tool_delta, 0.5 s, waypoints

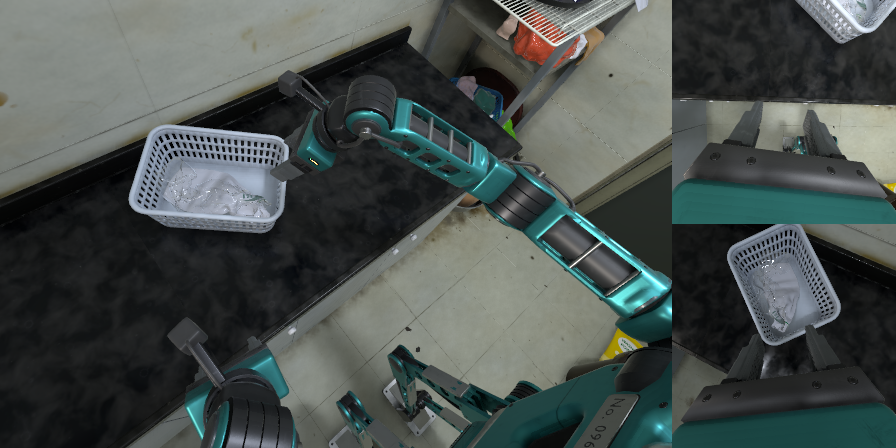R -11 500 369, -50 85 19, 27 -6 96, 59. L -64 519 39, -22 91 36, 86 0 51, 58. Camera 756, 13 89 44, 99 -15 0

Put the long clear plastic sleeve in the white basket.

done
